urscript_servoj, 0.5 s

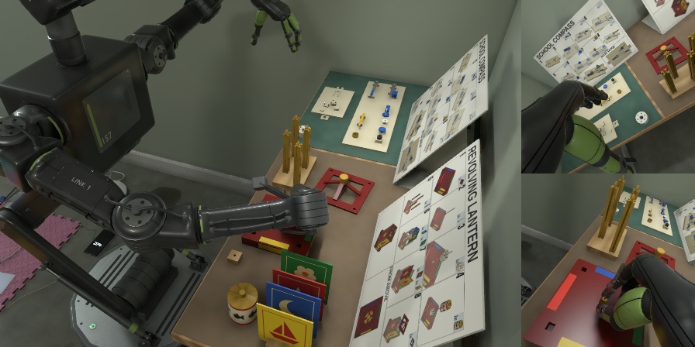R joints 78 10 -73 43 117 -86 -53, 527 -4 829, -37 7 -93, 0 100 8, 0, tips 15 36 124, 16 58 125, 6 44 68, -10 41 61, -22 41 55. L joints 5 93 38 120 95 -94 32, 351 384 1057, 0 0 -100, -100 0 0, 96, tips 15 12 123, 21 -106 124, 4 -106 125, -13 -107 122, -28 -104 102. Torso joints 293. Base. Camera 747 -643 1540, -30 70 -65, 92 38 -2
servoj([1.3684, 0.1804, -1.2656, 0.7554, 2.0407, -1.5076, -0.9320]) # right
rq_move(255) # right
set_thumb([0.015, 0.036, 0.124]) # right
set_index([0.016, 0.058, 0.125]) # right
set_middle([0.006, 0.044, 0.068]) # right
set_ring([-0.010, 0.041, 0.061]) # right
set_little([-0.022, 0.041, 0.055]) # right
servoj([0.0890, 1.6168, 0.6679, 2.1020, 1.6613, -1.6458, 0.5606]) # left
rq_move(0) # left
set_thumb([0.015, 0.012, 0.123]) # left
set_index([0.021, -0.106, 0.124]) # left
set_middle([0.004, -0.106, 0.125]) # left
set_ring([-0.013, -0.107, 0.122]) # left
set_little([-0.028, -0.104, 0.102]) # left
set_torso([0.293])
set_base([0.000, 0.000, 0.0000])

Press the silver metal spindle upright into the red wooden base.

servoj([1.3609, 0.1698, -1.2652, 0.7307, 2.0356, -1.5079, -0.9511]) # right
set_thumb([0.015, 0.040, 0.123]) # right
set_index([0.017, 0.054, 0.124]) # right
set_little([-0.021, 0.041, 0.055]) # right
set_base([0.000, 0.000, 0.0003])
